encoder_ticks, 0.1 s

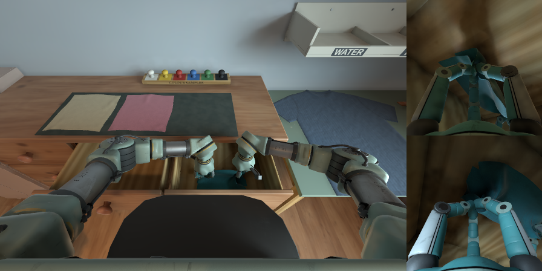R joints 55 34 -87 96 -152 96 127, 449 -181 690, 1 -6 -100, 2 100 -6, 0, tips 0 -5 141, 7 3 143, -8 2 143. L joints 59 10 -95 82 -147 91 50, 442 -4 674, 1 0 -100, 100 0 1, 0, tips 0 11 143, 5 -4 142, -5 -4 142. Torso joints 360. Base. Head 0 50. Camera 103 -1 1389, 63 0 -77, 0 -100 0
2678,2438,1061,3145,319,3137,3498,0,0,-5,141,7,3,143,-8,2,143,2719,2161,962,2983,373,3081,2621,0,0,11,143,5,-4,142,-5,-4,142,360,0,0,2048,2048,2622

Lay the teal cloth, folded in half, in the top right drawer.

2668,2434,1045,3136,275,3084,3543,6,0,4,135,-12,-7,130,12,-7,129,2721,2162,931,2994,326,3043,2679,2,0,-2,136,-11,6,129,11,6,130,360,0,0,2048,2048,2622
